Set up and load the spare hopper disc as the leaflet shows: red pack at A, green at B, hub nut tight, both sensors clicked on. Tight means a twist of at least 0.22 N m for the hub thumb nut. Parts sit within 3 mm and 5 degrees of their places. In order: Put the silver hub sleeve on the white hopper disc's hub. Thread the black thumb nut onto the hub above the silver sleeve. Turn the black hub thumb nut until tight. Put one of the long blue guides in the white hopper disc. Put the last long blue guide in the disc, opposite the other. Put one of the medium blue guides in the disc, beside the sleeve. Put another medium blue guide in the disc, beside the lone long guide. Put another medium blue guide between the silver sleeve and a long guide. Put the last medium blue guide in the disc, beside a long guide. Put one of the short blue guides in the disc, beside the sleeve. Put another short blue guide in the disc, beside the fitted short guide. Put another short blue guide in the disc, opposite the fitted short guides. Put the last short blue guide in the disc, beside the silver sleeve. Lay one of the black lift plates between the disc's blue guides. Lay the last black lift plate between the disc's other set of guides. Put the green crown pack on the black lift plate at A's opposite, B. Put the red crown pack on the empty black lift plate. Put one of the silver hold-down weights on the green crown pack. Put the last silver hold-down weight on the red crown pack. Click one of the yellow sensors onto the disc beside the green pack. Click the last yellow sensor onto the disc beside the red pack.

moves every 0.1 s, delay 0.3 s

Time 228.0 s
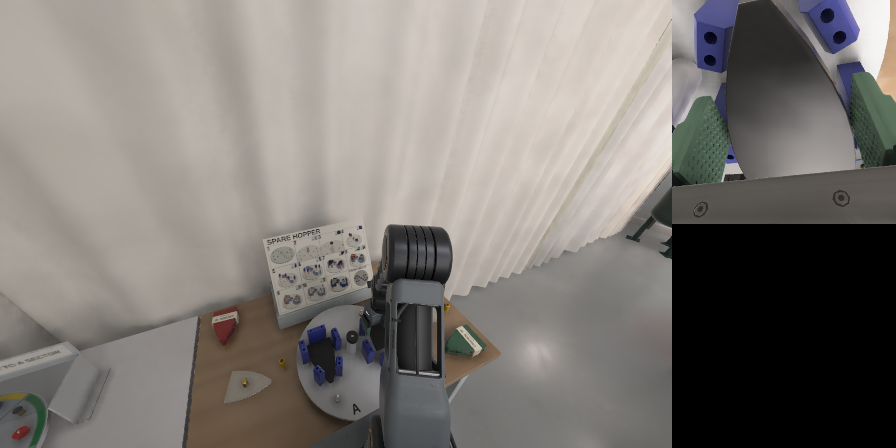C533 R536682367500600500593500538082e531560321

R500504500
R499504500
R499503500
R500504500
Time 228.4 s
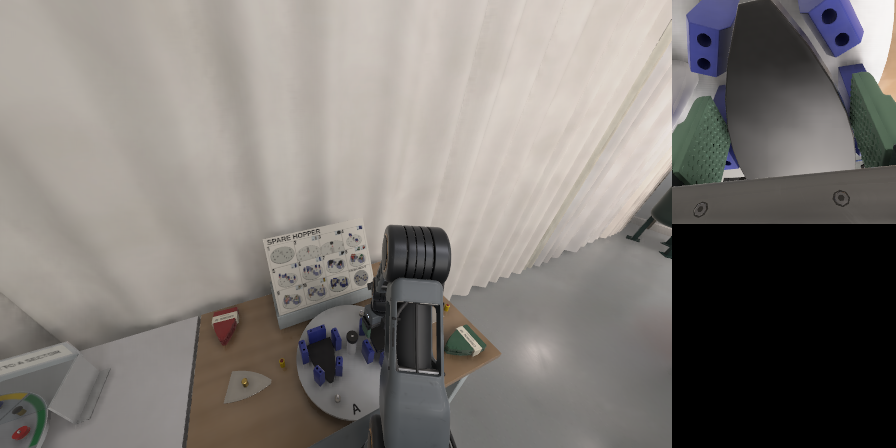C533 R536684367500600500593500538082e531561322

R500504500
R500504500
R500504500
R500504500
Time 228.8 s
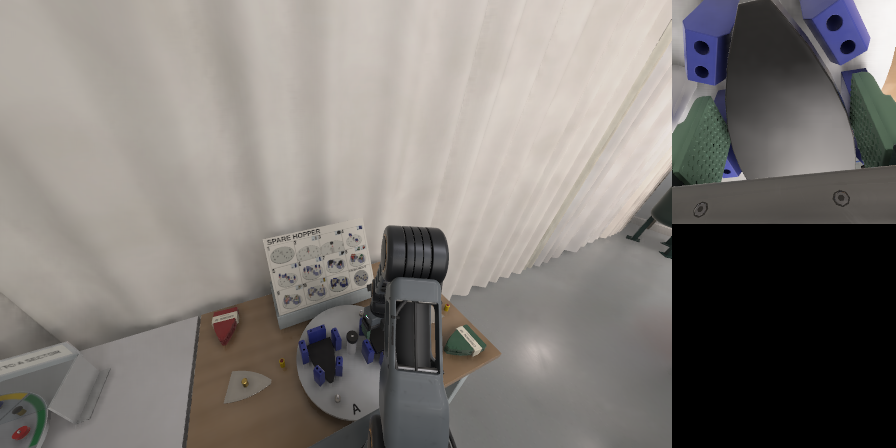C533 R536686367500600500593500538082e531562324

hold
R500500500
hold
hold
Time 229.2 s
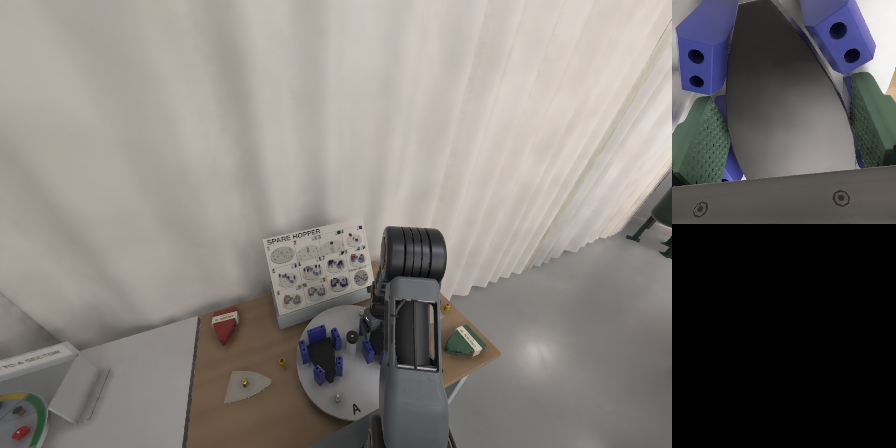C533 R536688367500600500593500538082e531564325

R500510500
R501519500
R501520500
R500517499
R500513500
R500510501
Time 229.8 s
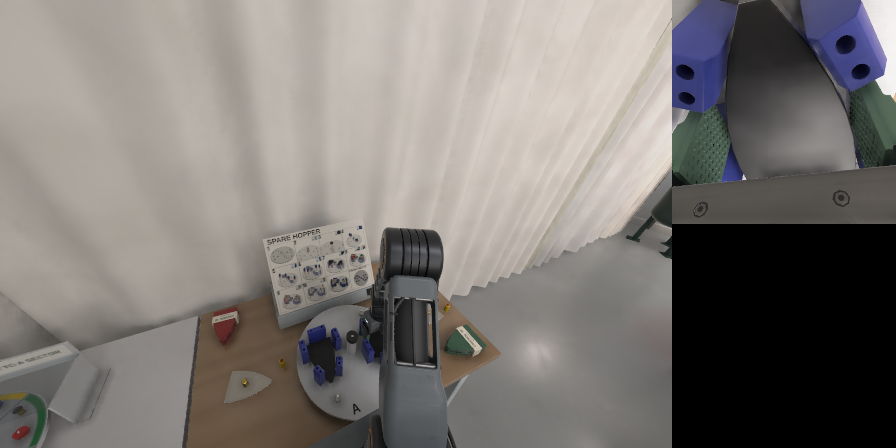C533 R536692367500600500593500538082e532567328

hold
hold
hold
hold
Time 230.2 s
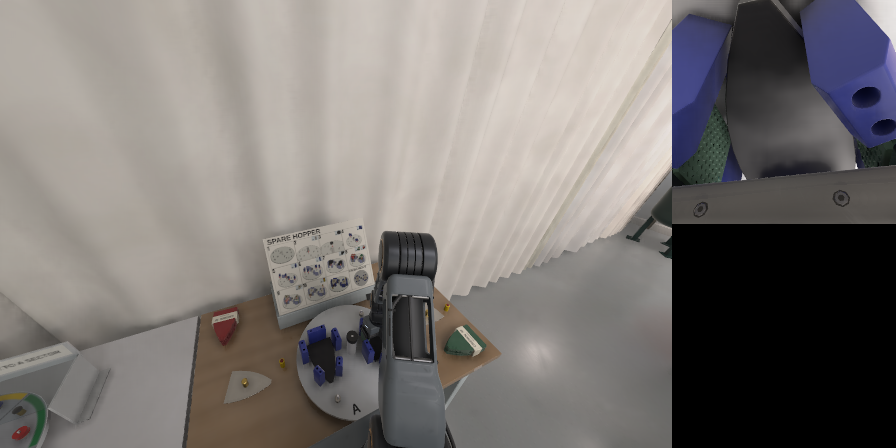C533 R536699367500600500593500538082e532571332

hold
R499500499500500500514
hold
hold
hold
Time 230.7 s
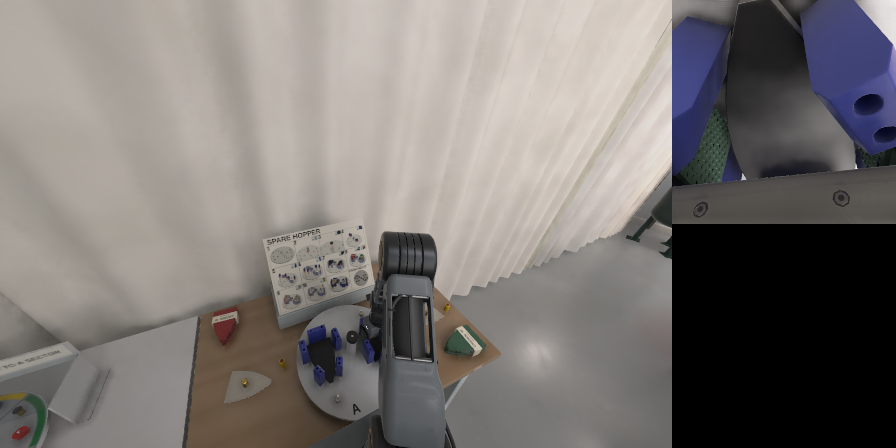C533 R536699367500600500593500538082e532571332

hold
hold
R500498500
R500490500
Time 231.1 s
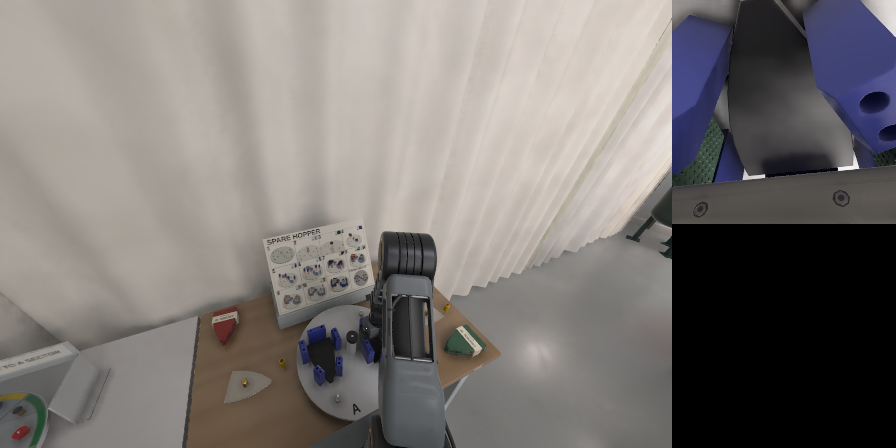C533 R536699367500600500593500538094e532571332

R500479499
R500465499
R502456500500499500500
R508459500500496500500
R516469500499493500500
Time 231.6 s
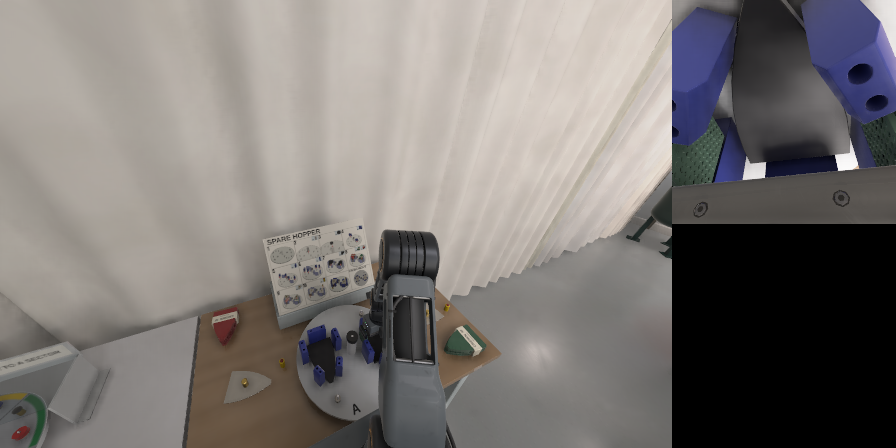C533 R536694367500600500593500538094e532568329

R525484500499488500500
R531498500500484500500
R533504499500482500500
R532506499500482499500
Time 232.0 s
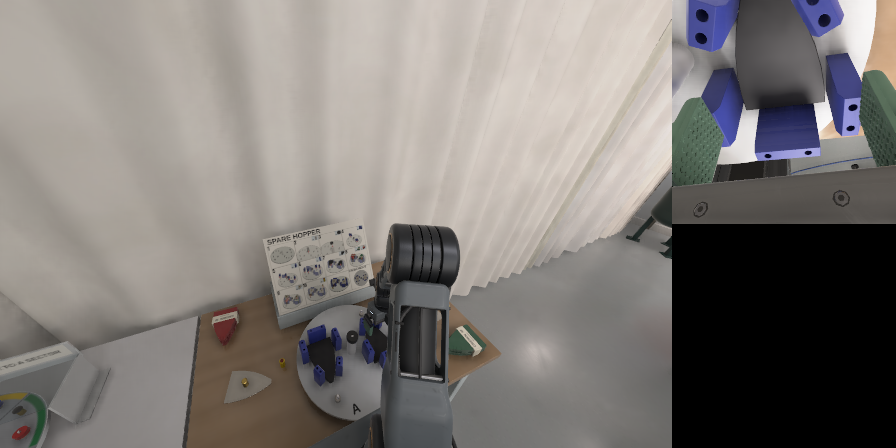C533 R539677367500600500590500543094e532558318

R532506500500482499500
R532505501500482500500
R531506500500482500500
R531506499500482499500
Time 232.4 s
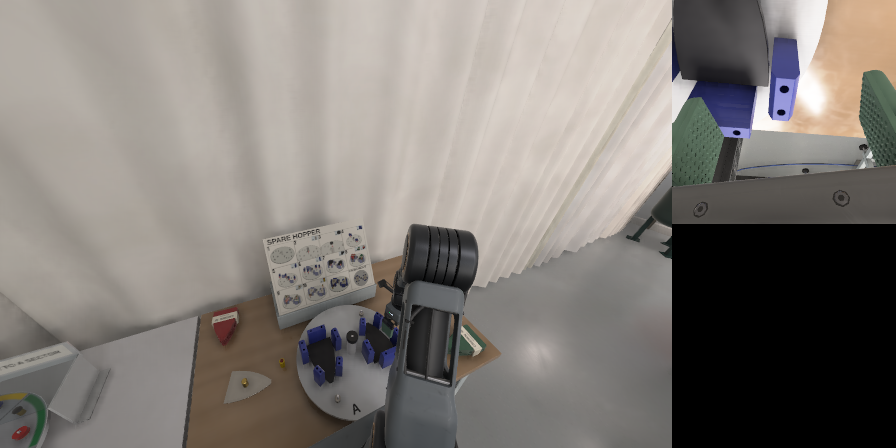C533 R553677366500600500576500565094e539559318

R531506499500482499500
R532506499500482500500
R532506500500482500500
R531506500500482499500
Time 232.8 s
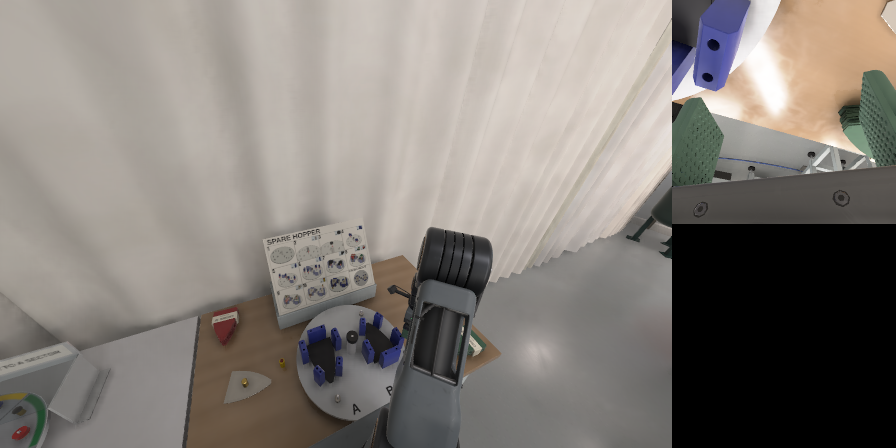C533 R567680366500600500555500584094e547562319

R531507500500482499500
R531507499500482500500
R531506499500483500500
R532506499500482499500
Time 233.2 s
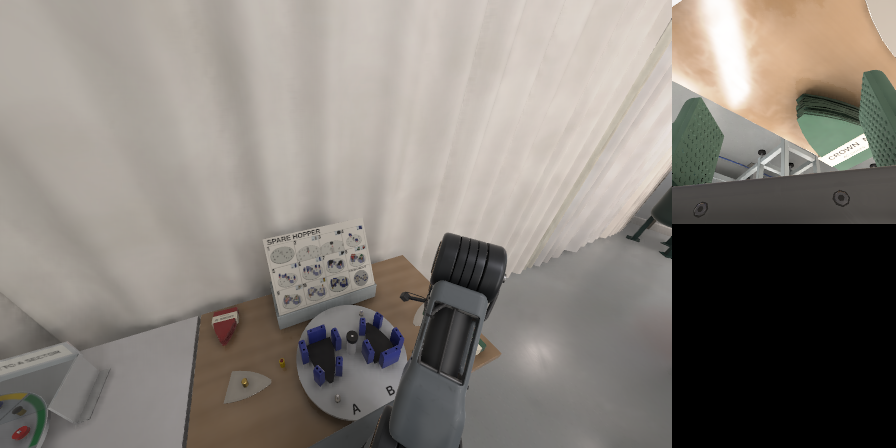C533 R581683366500600500529500596094e554566320

R531507499500482499500
R531508499500482500500
R530510499501483500500
R528512500501483500500
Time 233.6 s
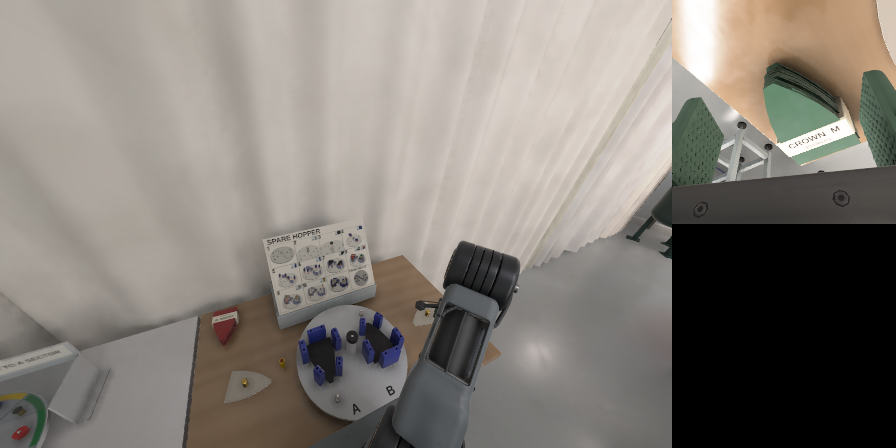C533 R596686366500600500501500600094e562572321

R523516500500487499500
R517519500500491499500
R508517500
R502513500
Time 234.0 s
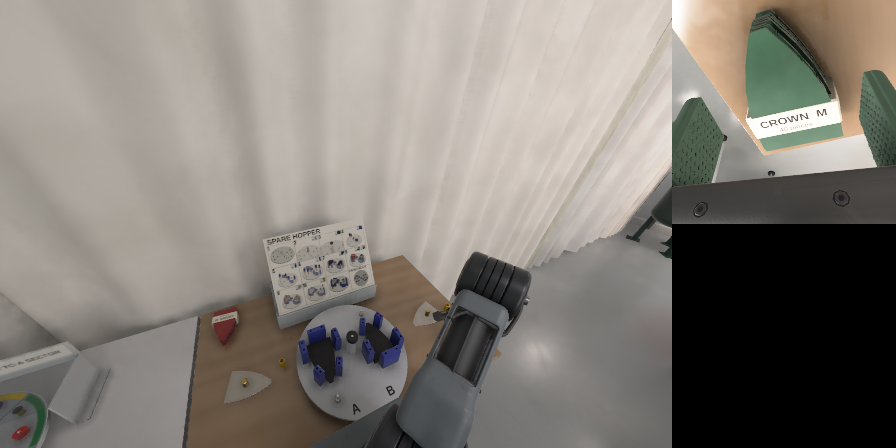C533 R609690365499600500474500597094e570579321

R500507500
hold
hold
hold
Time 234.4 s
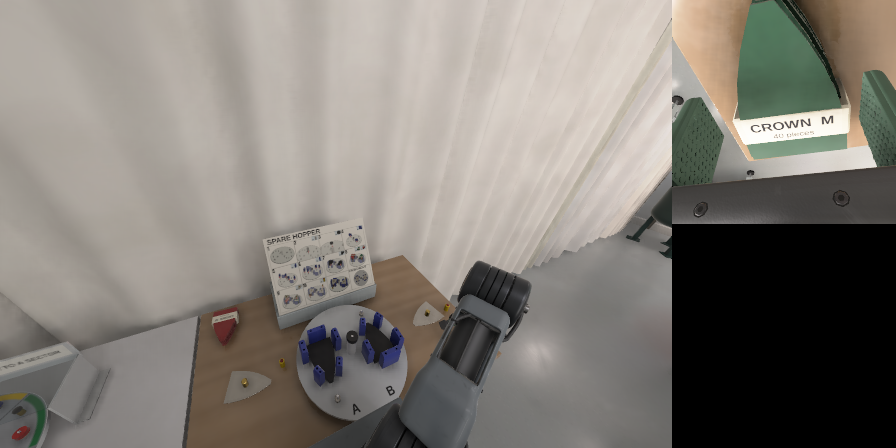C533 R613697365500600500467500594094e574586323

R500508500
R500516500500501500500
R500518500
R500518500
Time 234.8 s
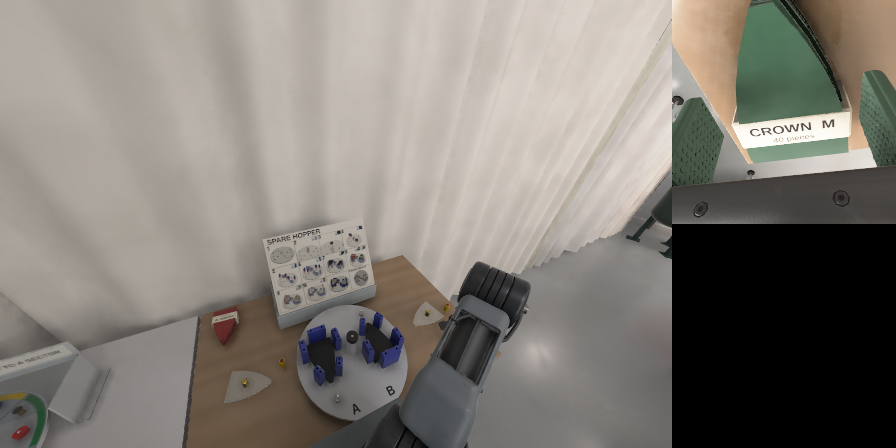C533 R614698365500600500467500594094e574586323

R500515500
R500510500
R500505500
hold
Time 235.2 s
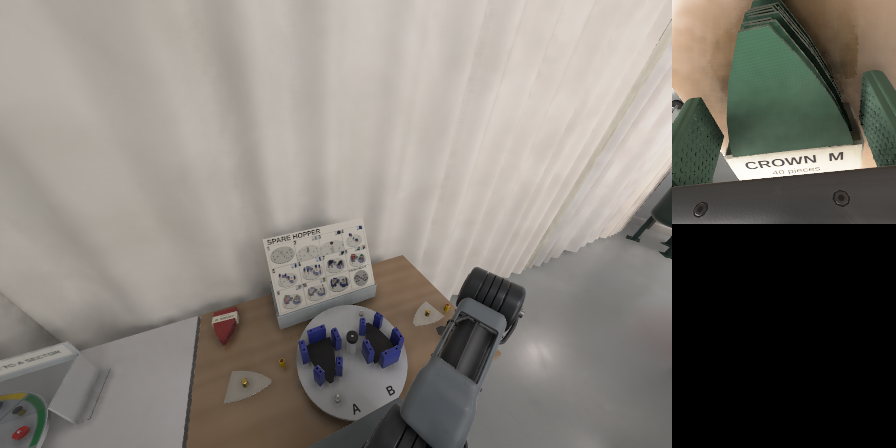C533 R613707365500600500468500595094e575591325

hold
R500500500500500500476
hold
hold
hold
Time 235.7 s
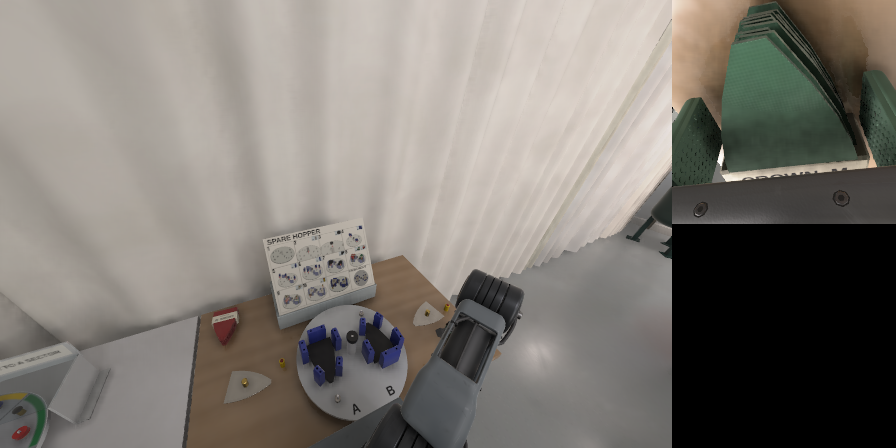C533 R614708365500600500468500595094e576594325

hold
hold
R500498500
R500490500
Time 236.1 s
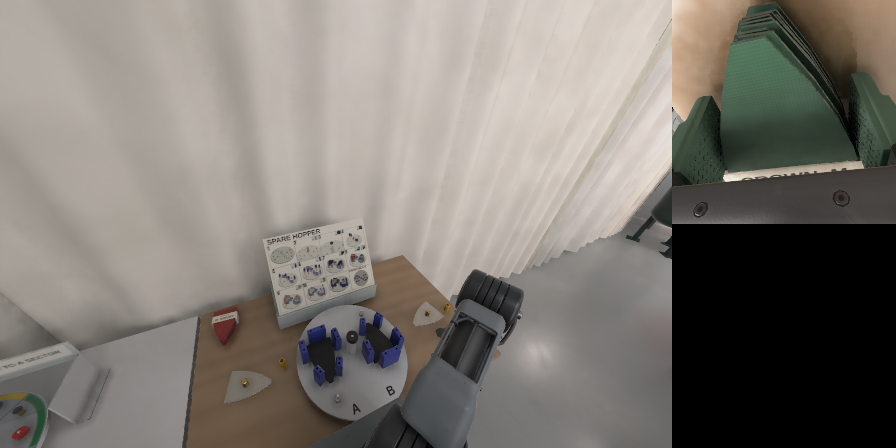C533 R614709365500600500468500595080e576594325

R499479500
R497466500500502500500
R495459501500505500500
R486464501500510500500
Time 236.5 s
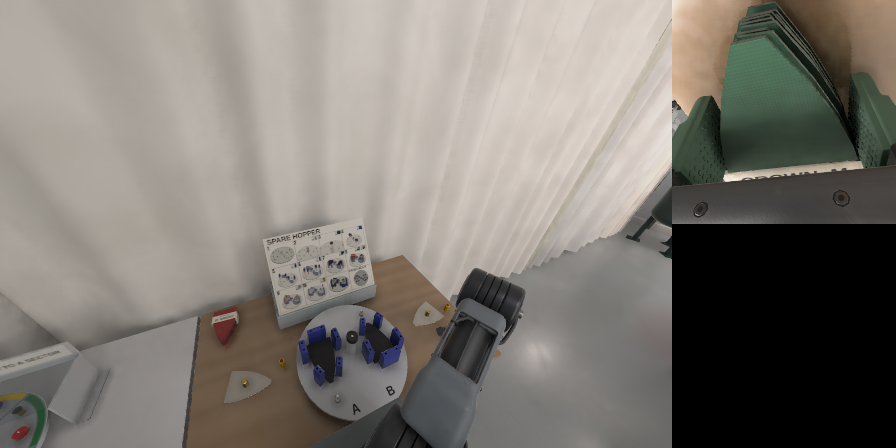C533 R613706365500600500468500595080e576592325

R478473501500515500500
R473480501499517500500
R471484500499518501500
R469488500500518501500
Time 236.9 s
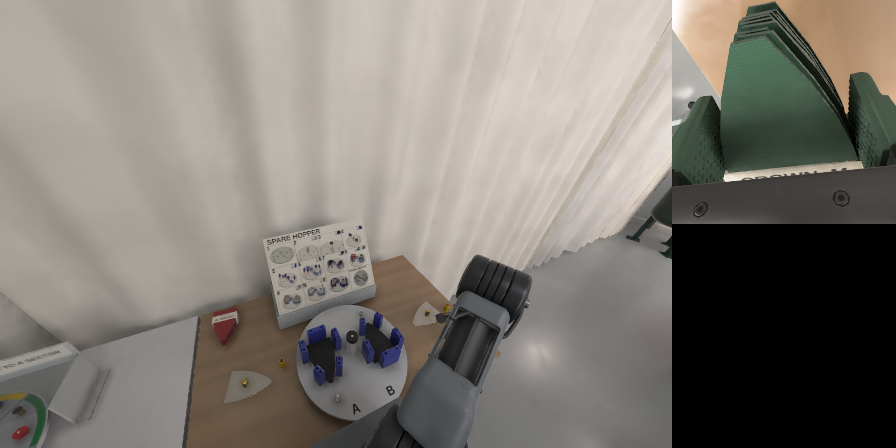C533 R609690366501600501479500598080e571580322

R468490501500518500500
R468491502500518500500
R468492502500518500500
R467493502500518500500
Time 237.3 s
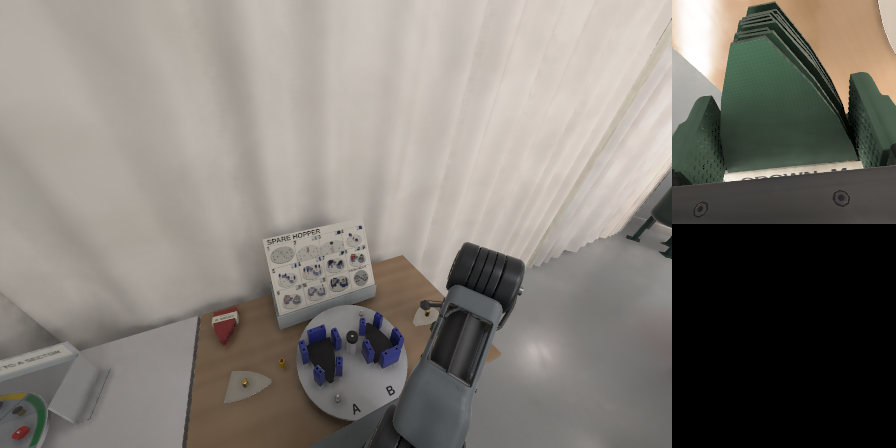C533 R596684366500600500507500600080e563572320

R465494502500517500500
R466494501500517500500
R468494500500518501500
R467494500500518501500
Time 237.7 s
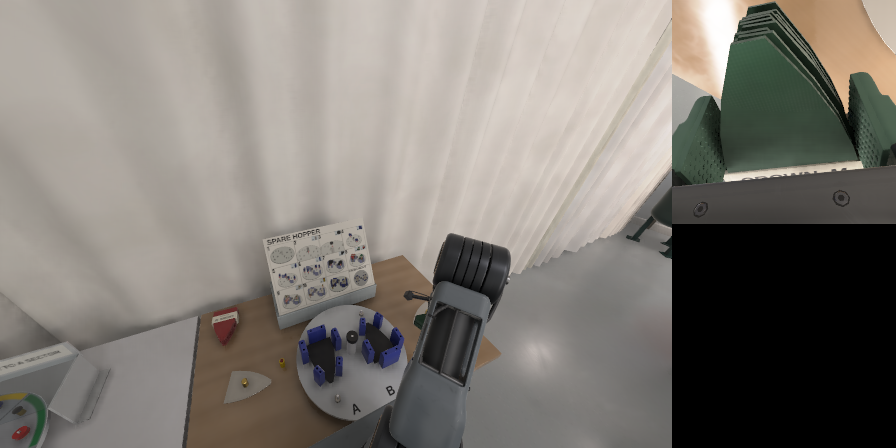C533 R581680367501600500534500594080e554566320

R467494501500518500500
R466494502500518500500
R466494502500518501500
R466494502500518501500
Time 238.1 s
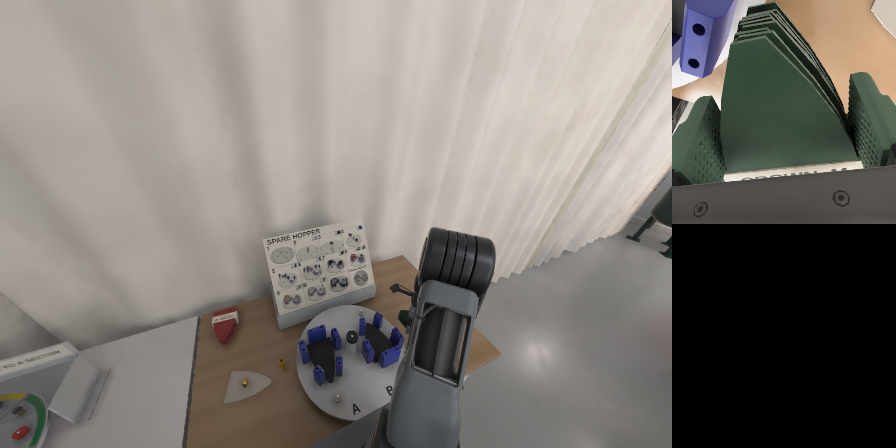C533 R566678367500600500559500581080e546562319

R466495502500517500500
R466496501500517500500
R468497502500518500500
R471502501500515500500
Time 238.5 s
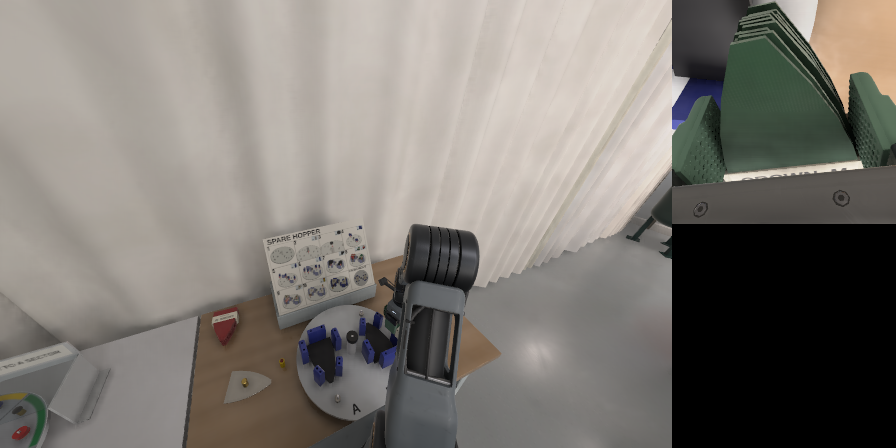C533 R551675368500600500579500562080e539559318

R476508499500511501500
R486511499500506501500
R495511500
R500506501
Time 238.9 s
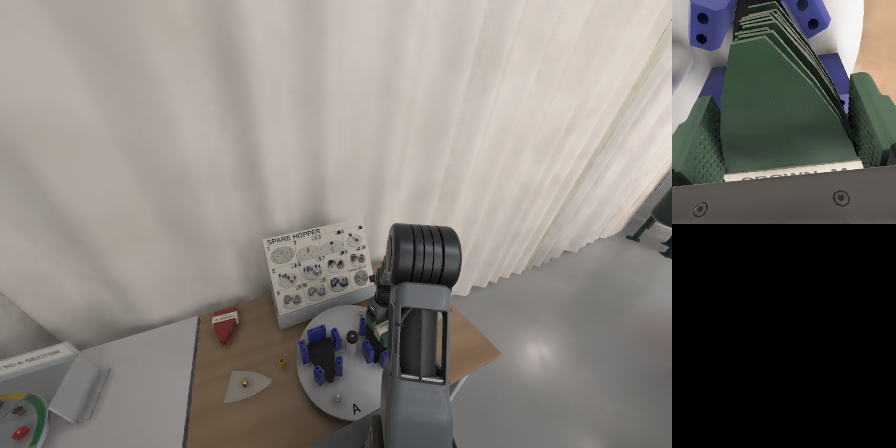C533 R537676368501600500591499541080e532557317

hold
R500500500
R500500500
hold
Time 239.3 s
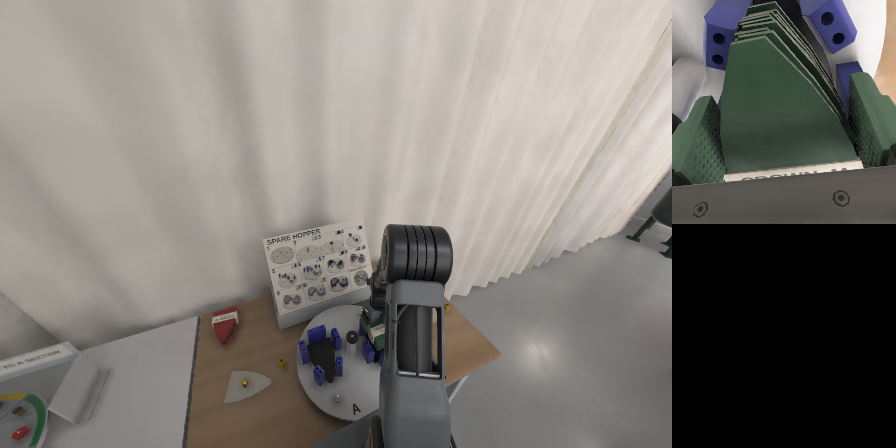C533 R535679368500600500592500538080e530559320

R501500500
R501501500
R500503500
R500505500
R500505499
R500505499
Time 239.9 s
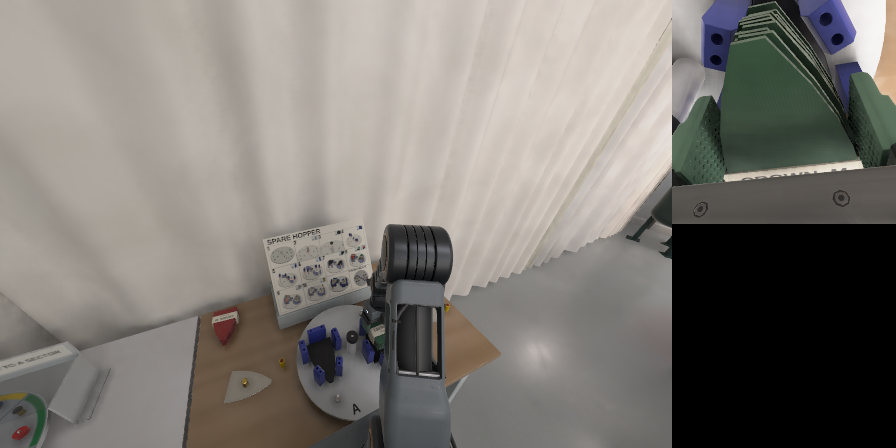C533 R535680369500600500592500538080e530560321

R500505499500501500500
R500505500
R500505500500500500500
R500505500
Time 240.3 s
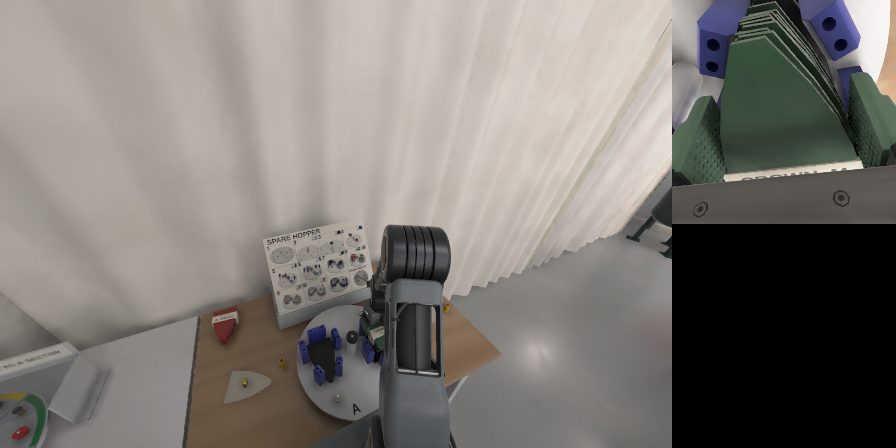C533 R535682368500600500592500538080e531561322

R500505500
R500504500
R500502500
hold
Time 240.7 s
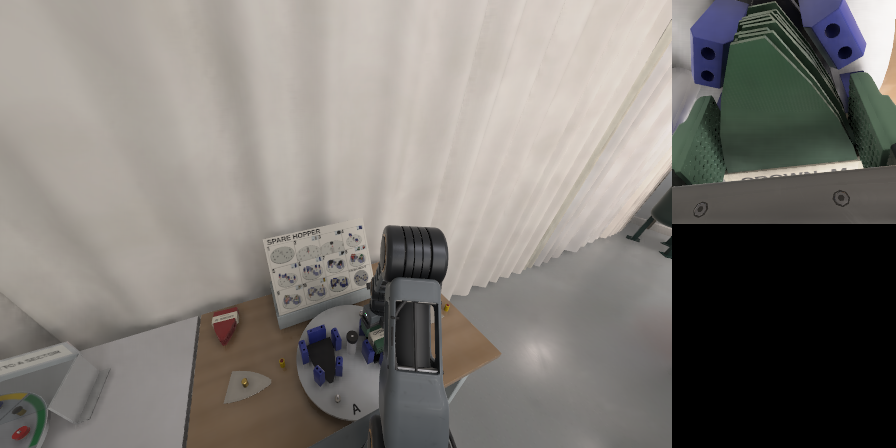C533 R535685368500600500593500538080e531562324

hold
R500508500
R500516501
R501517501
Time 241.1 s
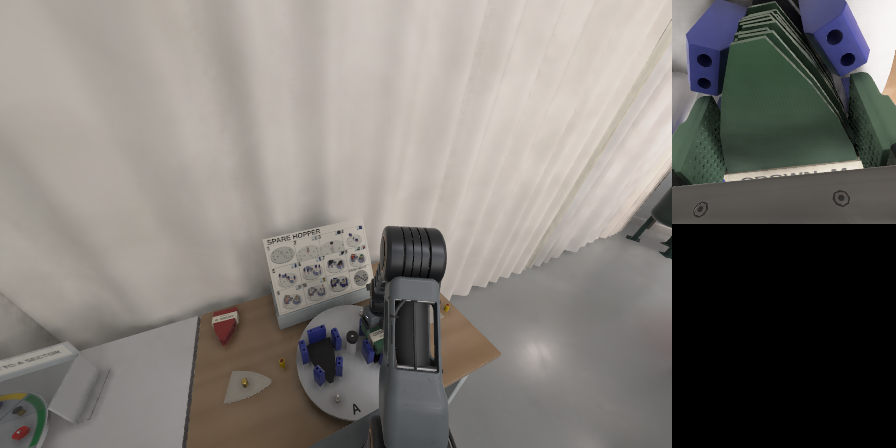C533 R535686368500600500593500538080e531563325

R501514500
R500511500
R500508500
R500504500
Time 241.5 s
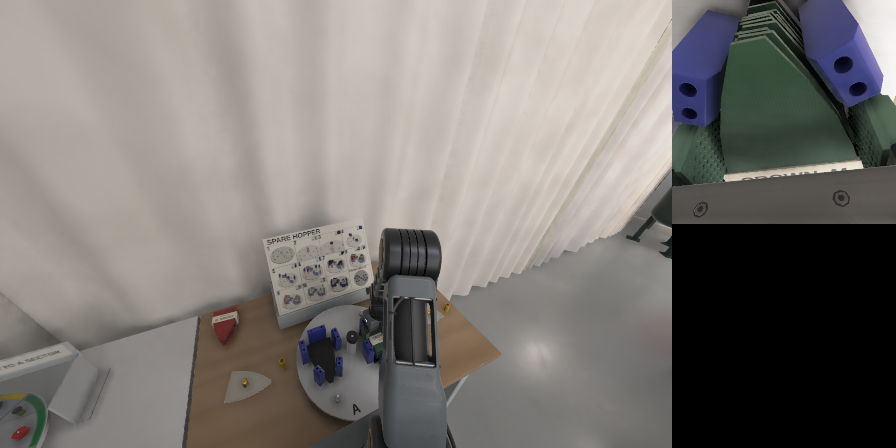C533 R535692368500600500593500538080e531567328

hold
hold
R499499500
R499499500500500500514
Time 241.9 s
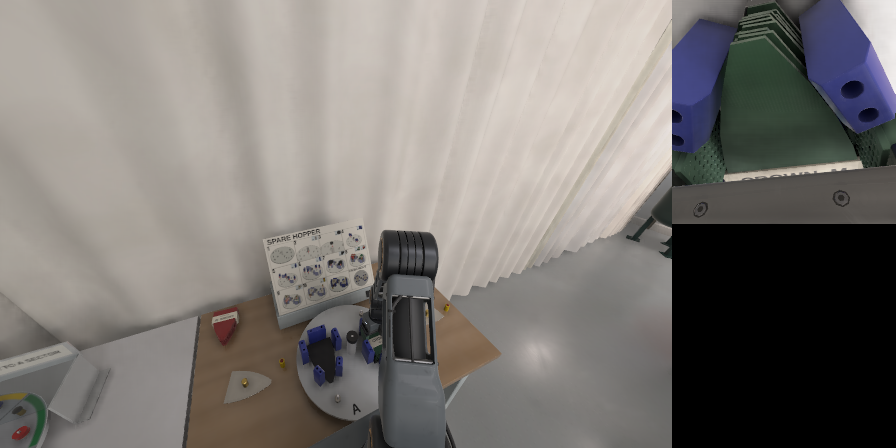C533 R535695369500600500593500538080e531569331

R499500499500500500512
hold
hold
hold
hold
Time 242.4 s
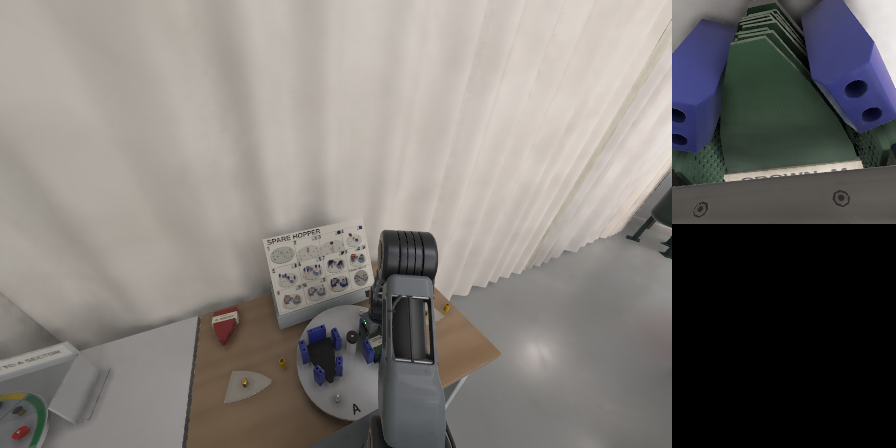C533 R535695368500600500593500538080e531569330

R500498500
R500489500
R500477500
R500465501
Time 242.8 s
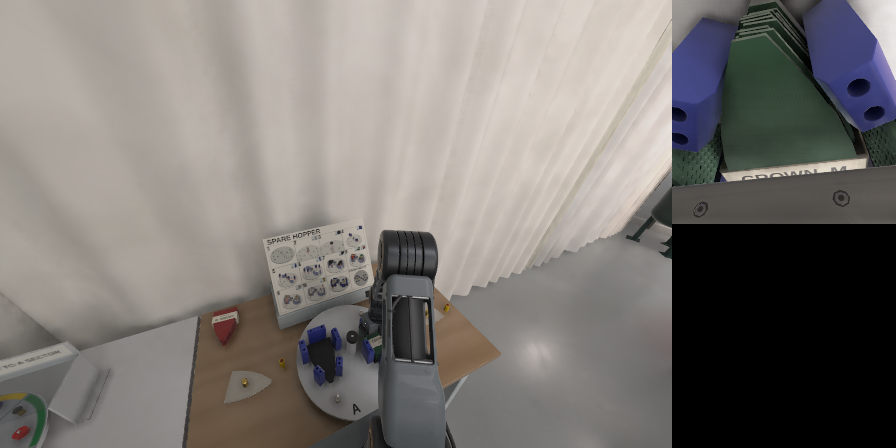C533 R535695368500600500593500538092e531569330

R498457501
R488459499
R475468497
R461484496
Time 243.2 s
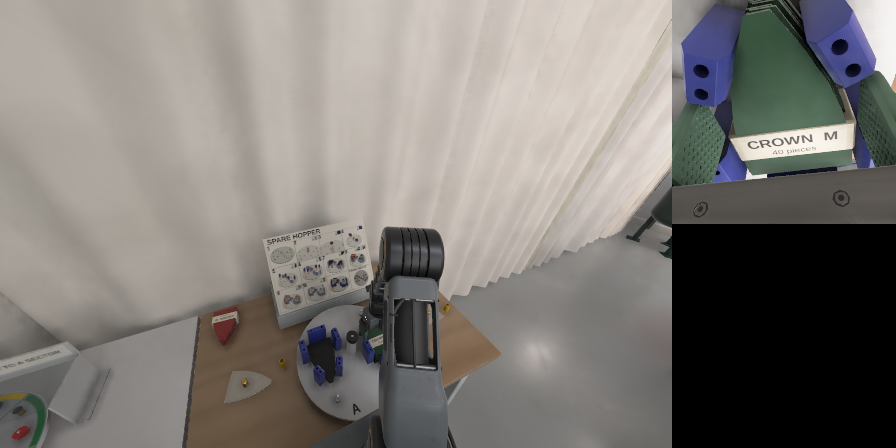C533 R535686369500600501593500538092e531563324

R452498494500501500500
R448505494
R448507496
R447507496500501501500
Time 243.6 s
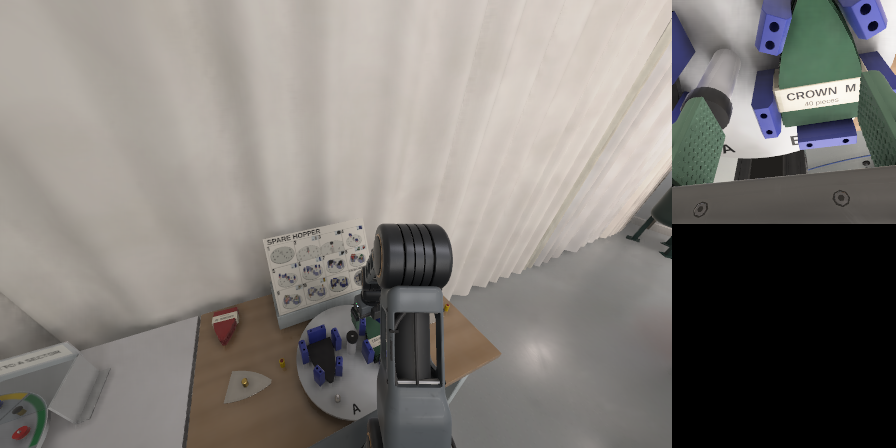C533 R525672368500600501593500538092e525555315

R447506496
R447507495
R448508495499501500500
R448508495
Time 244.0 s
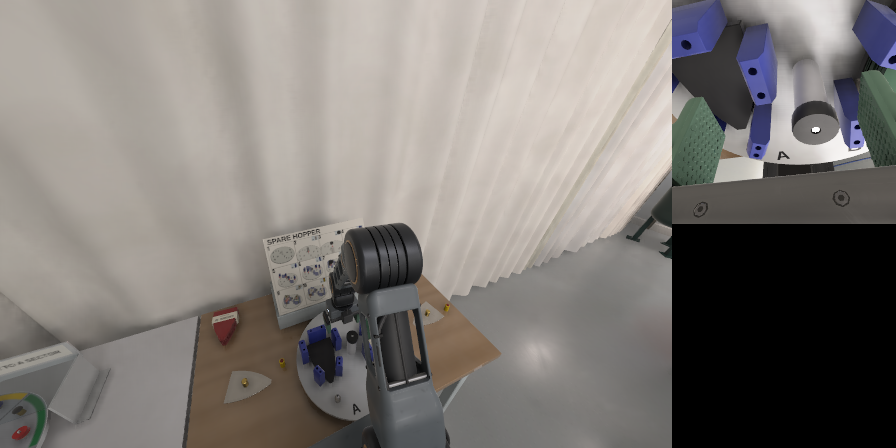C533 R501674365500600501593499536092e514557315

R448508494
R449509494500501501500
R449509495
R448509496
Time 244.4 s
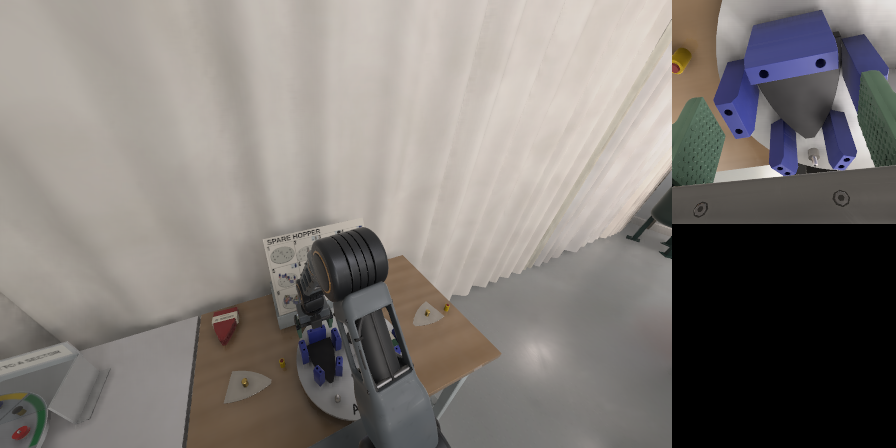C533 R478677363501600500594499535092e502561316

R447508496
R448508496500501501500
R449509495
R447509495
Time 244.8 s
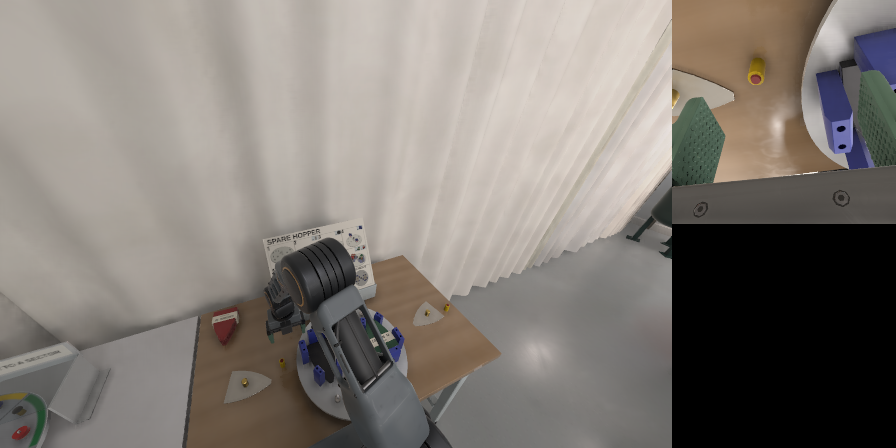C533 R455681361501600500594499534092e490567317

R447508496500501500500
R448507495
R449508495500501501500
R453511496
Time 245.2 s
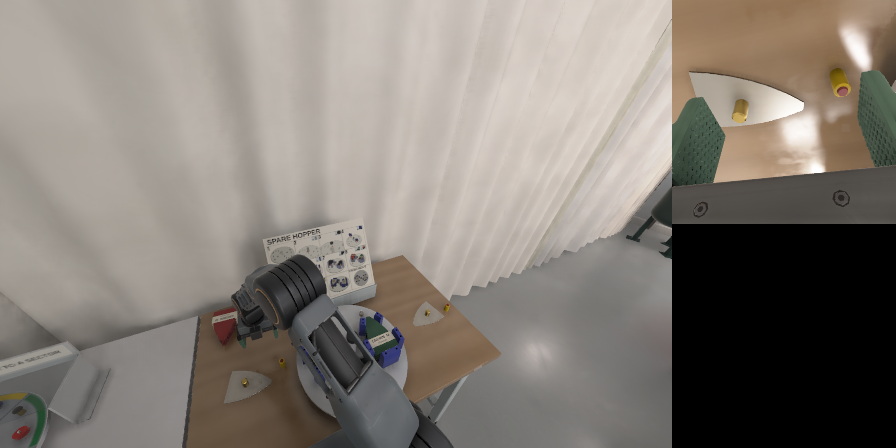C533 R432684359500600500594500533092e478577316

R458513497
R469517498
R481520498
R491519500
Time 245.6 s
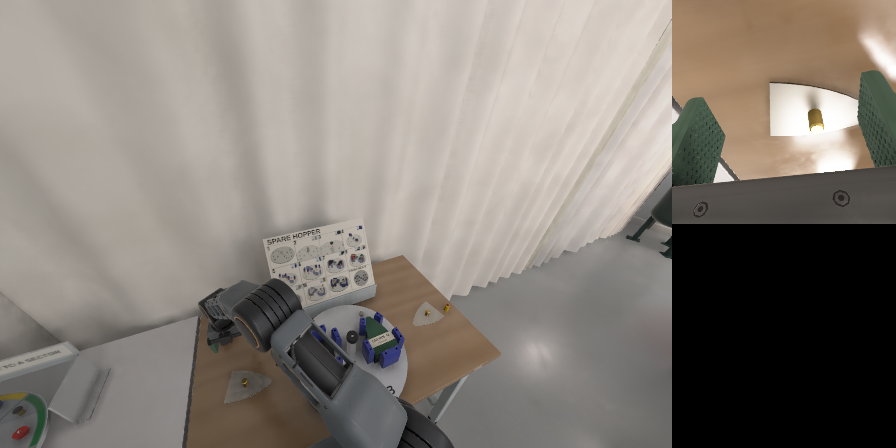C533 R410688357501600500595500531092e467591315

R498514501
R501508501
hold
hold
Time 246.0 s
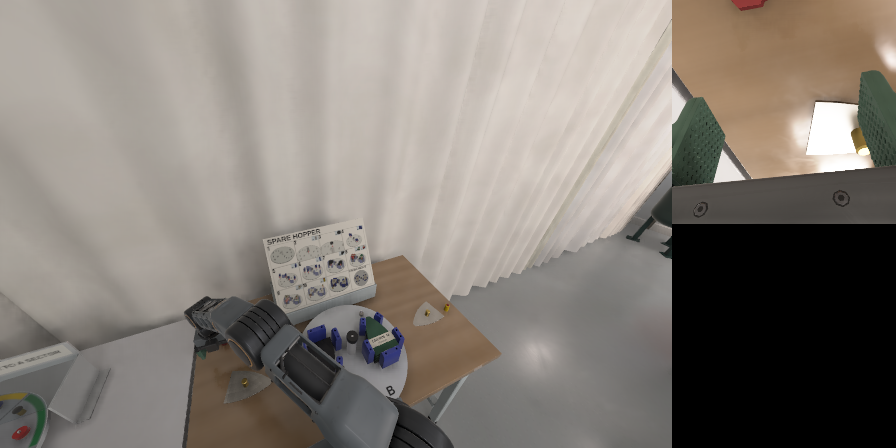C533 R400696356500600500595500531092e462605314

hold
B504500500
B516500500
B531500500
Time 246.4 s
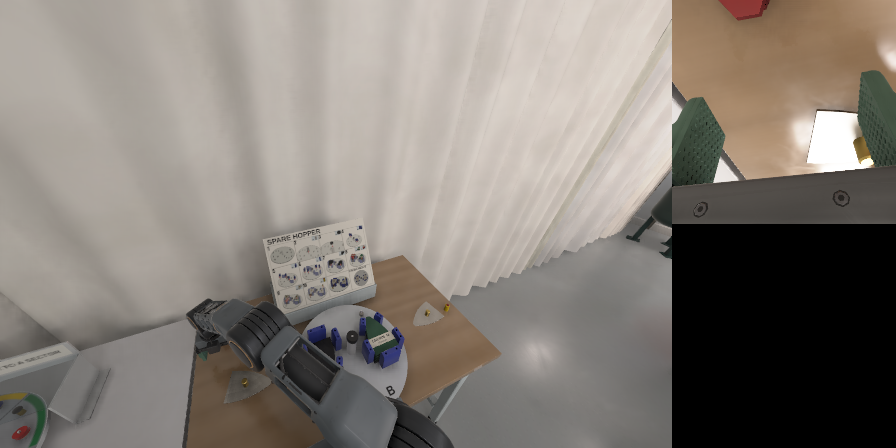C533 R400698356500600500595500531092e462606315

B543500499
B548500499
B545500500
B535500500
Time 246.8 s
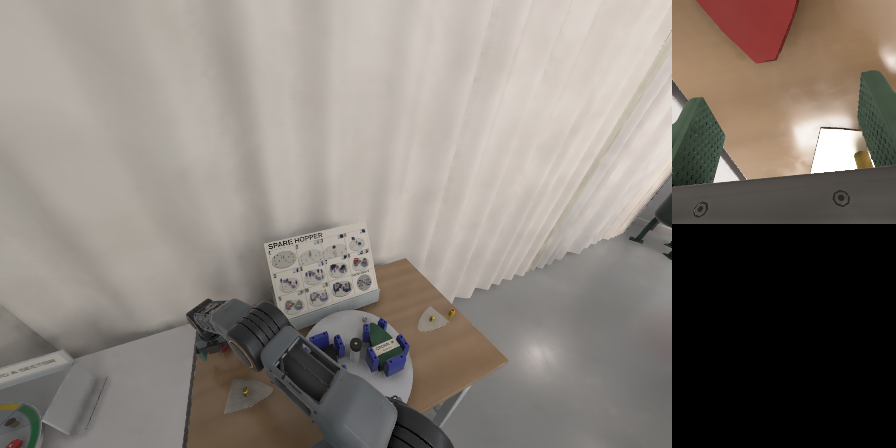C533 R400698356500600500595500531092e462606313

B520500500
hold
hold
hold
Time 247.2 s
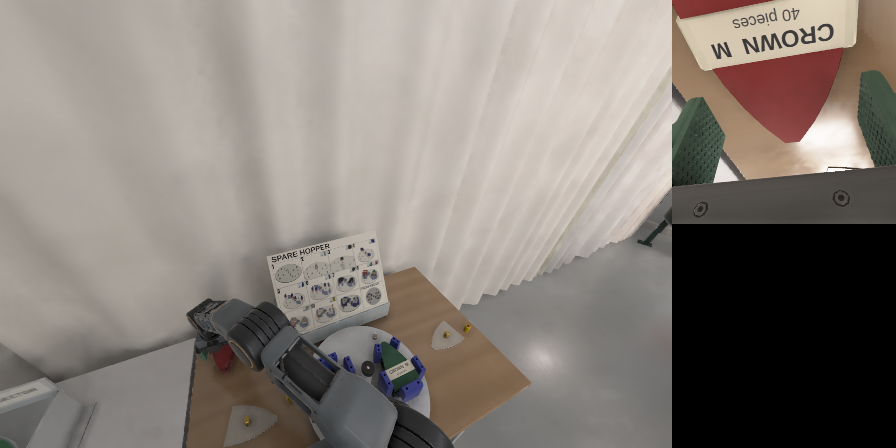C533 R401698356500600499595500531092e462606313

hold
hold
hold
hold
